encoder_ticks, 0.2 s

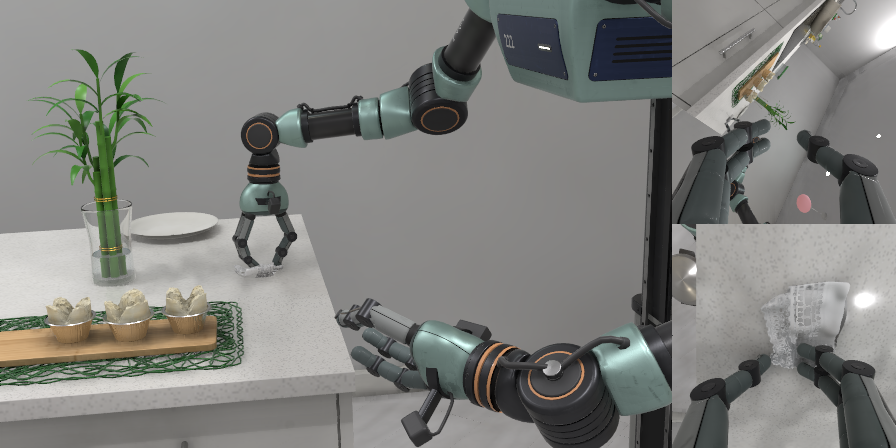R joints 8 43 70 44 -82 -28, 443 -544 928, 4 2 -100, 97 26 5, 28, tips 0 -23 146, 12 22 147, -12 22 147. L joints -36 41 104 -27 47 -89, 373 237 1076, 63 -78 0, 47 38 80, 28, tips 0 23 146, 12 -23 146, -12 -22 147. Torso joints 897. Camera 485 1097 1415, -10 -96 -25, -99 12 -4
2142,2536,2849,2550,1120,1725,28,0,-23,146,12,22,147,-12,22,147,1633,2518,3228,1739,2585,1030,28,0,23,146,12,-23,146,-12,-22,147,897

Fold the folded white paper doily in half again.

2103,2558,2881,2577,1131,1740,27,0,-22,146,12,22,147,-12,22,147,1632,2520,3229,1740,2583,1030,28,0,23,146,12,-22,146,-12,-23,147,897
